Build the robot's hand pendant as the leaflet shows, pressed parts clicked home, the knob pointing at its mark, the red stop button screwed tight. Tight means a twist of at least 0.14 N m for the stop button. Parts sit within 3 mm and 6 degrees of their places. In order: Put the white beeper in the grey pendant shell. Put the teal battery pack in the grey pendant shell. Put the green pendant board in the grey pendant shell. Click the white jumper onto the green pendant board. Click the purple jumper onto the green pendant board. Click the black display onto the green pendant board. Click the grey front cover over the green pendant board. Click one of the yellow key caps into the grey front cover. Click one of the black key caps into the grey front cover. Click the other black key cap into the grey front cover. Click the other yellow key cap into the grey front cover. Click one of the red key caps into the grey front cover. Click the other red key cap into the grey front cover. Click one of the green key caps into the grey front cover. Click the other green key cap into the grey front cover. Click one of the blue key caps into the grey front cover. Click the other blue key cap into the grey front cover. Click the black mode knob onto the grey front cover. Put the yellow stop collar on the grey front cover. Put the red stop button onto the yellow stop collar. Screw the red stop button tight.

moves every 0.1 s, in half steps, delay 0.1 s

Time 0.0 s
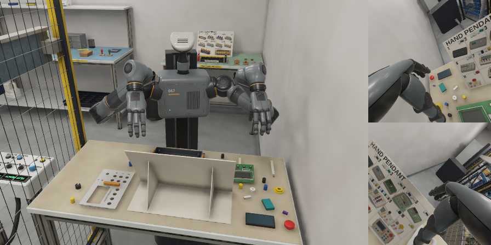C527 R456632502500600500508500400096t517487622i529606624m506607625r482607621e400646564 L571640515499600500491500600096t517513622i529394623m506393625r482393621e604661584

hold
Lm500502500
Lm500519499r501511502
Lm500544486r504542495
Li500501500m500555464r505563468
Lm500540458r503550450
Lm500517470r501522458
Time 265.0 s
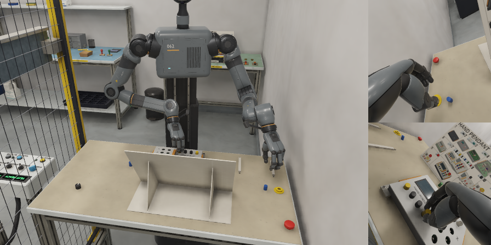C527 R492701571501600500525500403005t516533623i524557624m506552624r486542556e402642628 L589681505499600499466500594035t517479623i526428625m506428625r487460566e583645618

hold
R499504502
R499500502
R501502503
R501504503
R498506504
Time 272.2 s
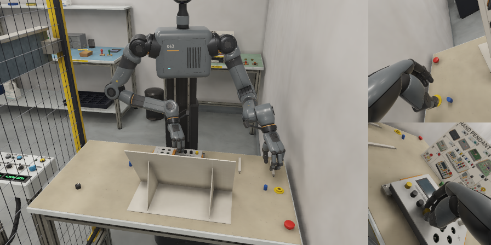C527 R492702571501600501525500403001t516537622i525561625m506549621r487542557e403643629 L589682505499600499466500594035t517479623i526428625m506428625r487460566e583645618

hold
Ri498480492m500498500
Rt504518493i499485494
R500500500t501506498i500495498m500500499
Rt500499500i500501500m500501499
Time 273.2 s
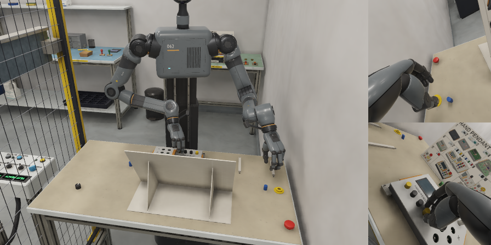C527 R492702571500600500525500403007t516534622i525564625m506551621r486543557e403643629 L589682505499600499466500594035t517479623i526428625m506428625r487460566e583645618

Rt501496501i500501499m500512502r500499505
Rt501499501i500498500m500506502r500499505
Ri500498500r500499505
R504500502r500499504
R505500502r500499503
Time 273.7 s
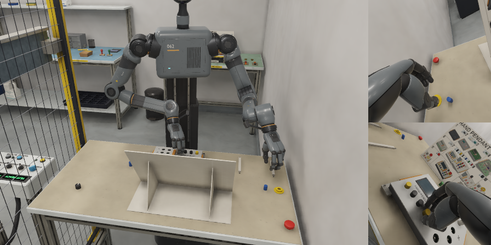C527 R492702571500600501525500403019t517529623i525565625m506564624r487541564e403643629 L589682505499600499466500594035t517479623i526428625m506428625r487460566e583645618

hold
Rt500499500
Rt500502500i500496500m500497500
Rt500504500i499494500m500495500
Ri499494500m500495500
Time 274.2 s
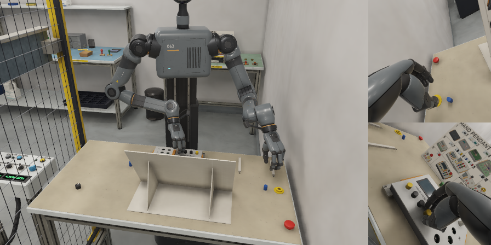C527 R493702571501600501525500403016t517530623i525563625m506562625r487540566e403643629 L589682505499600499466500594035t517479623i526428625m506428625r487460566e583645618

Rt500504500i499493499m500495500
Rt500499500i499493499m500498500
Rt500505499i500497499m500498499
Rt502516495i500494498m500494497r500500498
Rt502520493i499493497m500493496r500500497
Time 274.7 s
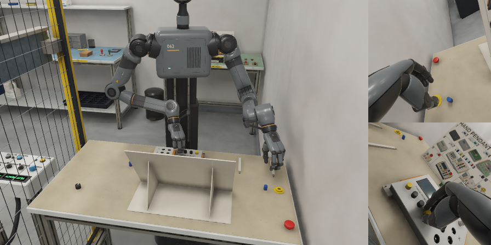C527 R493702571501600500525500403009t516532624i524557625m506558624r487540566e403643629 L589682505499600499466500594035t517479623i526428625m506428625r487460566e583645618

Ri499492497r500500497
Ri499490496m500491496r500500497
Ri499489496r500500497
Rt502517494r500500497
hold
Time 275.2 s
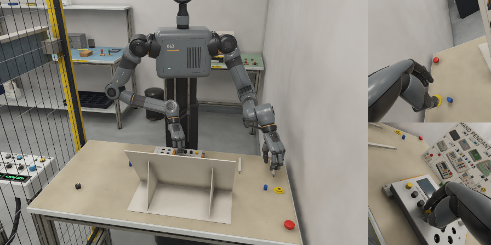C527 R493702571500600501525500403006t517535623i524558625m506558624r487540561e403643629 L589682505499600499466500594035t517479623i526428625m506428625r487460566e583645618

Rt502519494i499489496m500490496r500501497
Rt502519493
Ri499488496m500490495r500501498
Rt503520493r500501498
Rt503522491i499487495m500489494
R500504500t503523491r500501499
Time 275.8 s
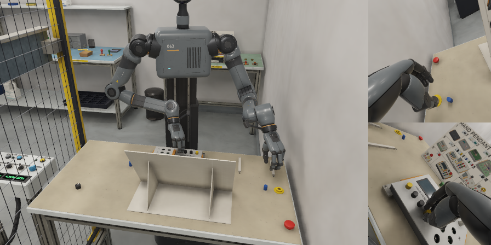C527 R493702571501600500525500403006t517535623i524557625m506558624r487542557e403643629 L589682505499600499466500594035t517479623i526428625m506428625r487460566e583645618

R500506500t503524490i499486494m500488494
R500508500t503525489i499486494m500487494
R500512500t503526489i499485494
R498514499e499498493
R498514499
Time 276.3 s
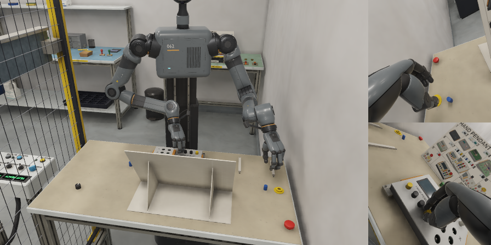C527 R493703571501600500525500403006t517535623i524557625m506558624r486542556e404643629 L589681505499600499466500594035t517479623i526428625m506428625r487460566e583645618

hold
hold
R498506499
R498500499
R498496499
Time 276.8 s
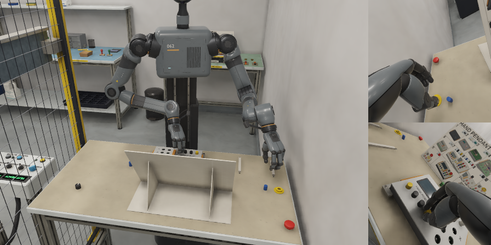C527 R493703571501600500525500403006t517535623i524557625m506557624r486542556e403643628 L589682505499600499466500594035t517479623i526428625m506428625r487460566e583645618

R498492499
hold
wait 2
Rt502514496i499493498m500493497
Rt500501500i500499500m500499500
Rt500499500i500501500m500501500
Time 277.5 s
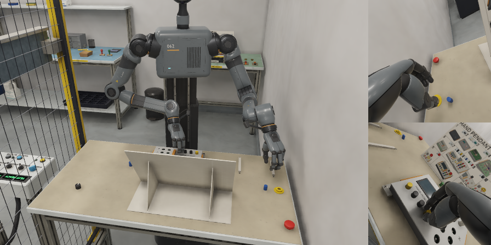C527 R493702571500600501525500403006t517535623i524557625m506558625r486542556e403643628 L590682505499600499466500594035t517479623i526428625m506428625r487460566e583645618

Rt500499499i500501499m500502499
Rt500499499i500502499m500502499
Rt500499500i500503500m500503500
Rt500497500i500504500m500503500
Rt500498500
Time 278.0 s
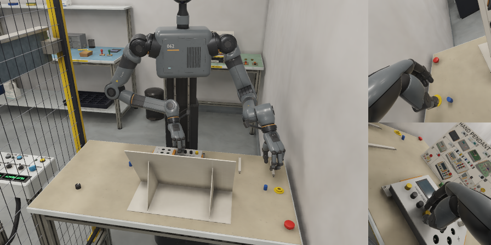C527 R493702571501600500525500403012t517531623i525560625m506560624r486543556e403643628 L589682505499600499466500594035t517479623i526428625m506428625r487460566e583645618

R500494500t500499500i500503500m500502500r500499504
R500482500r500498506
R495474496t500499500i500502500m500502500r500498507
R486470487m500502500r500499506
R473474473499504502500t500498500i500502500m500503500
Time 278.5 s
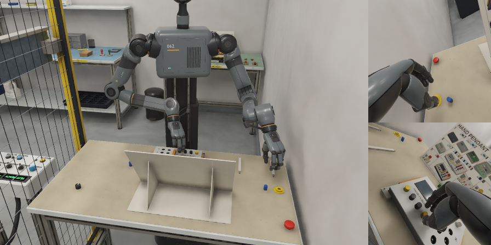C527 R493698571501600500525500403018t516529623i525564625m506564624r487540562e402642628 L589682505499600499466500594035t517479623i526428625m506428625r487460566e583645618

R459488460500506500500r500500502
R447498451500506500500t500498500i500503500m500502500r500500501e470478483
R444500447500506500500i500502500r500500501
R443502446500508500500t500497500i500502500m500502500
R441504450500508500500
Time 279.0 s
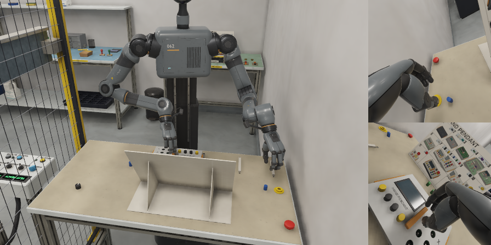C527 R481695560500600500520500402024t516527623i525567625m506567624r487540566e396638625 L589682505499600499466500594035t517479623i526428625m506428625r487460566e583645618

R442504453500508500500t500497500i500502500m500502500
R442502453500508500500m500502500e476476485
R442500448499508502500t501498500i500503500m500503500
R442502442499506502500m500502500
R448508444500506500500t500498500i500503500m500502500
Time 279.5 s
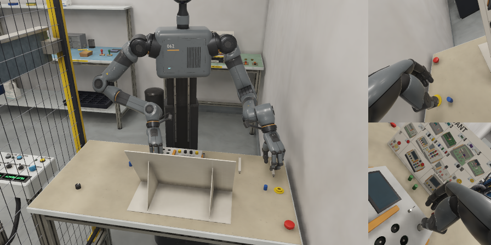C527 R466696546500600501513501401030t517524623i526570625m506570624r487540567e389631621 L589682505499600499466500594035t517479623i526428625m506428625r487460566e583645618

R456512450498506499500
R469510462498506499500t500498500m500501500
R480506476m500501500
R490504489
hold
